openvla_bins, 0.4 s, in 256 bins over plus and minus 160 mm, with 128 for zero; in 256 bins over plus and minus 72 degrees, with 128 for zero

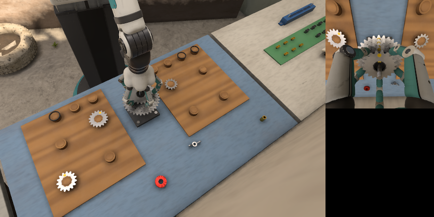R -79 -55 746, -4 47 88, 93 34 -13, 82, tips 0 -50 146, 47 -16 146, 29 38 146, -29 39 147, -46 -15 146. Base. Camera 770, 5 -47 -88

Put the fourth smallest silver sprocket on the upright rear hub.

127 127 129 128 128 128 108 128 128 128 128 128 128 128 128 128 128 129 128 128 128 128 128 128 128
